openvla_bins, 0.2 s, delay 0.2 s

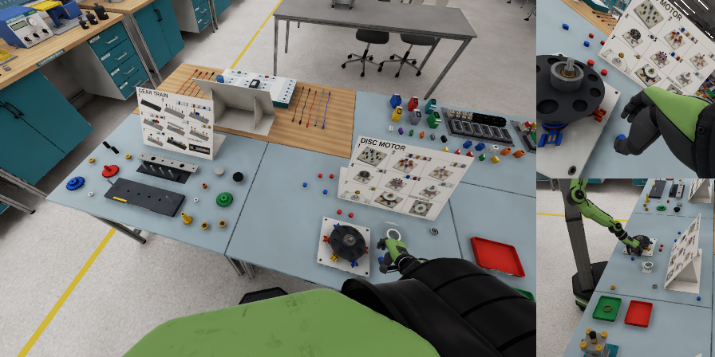R 436 292 784, 0 56 83, 30 -79 53, 42, tips 15 19 124, 23 75 125, 6 75 125, -11 40 66. Base. Head -10 56. Camera 856, 0 -56 -83

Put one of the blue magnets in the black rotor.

130 134 132 129 128 129 92 128 125 129 128 128 128 128 128 128 128 129 127 128 128 128 128 128
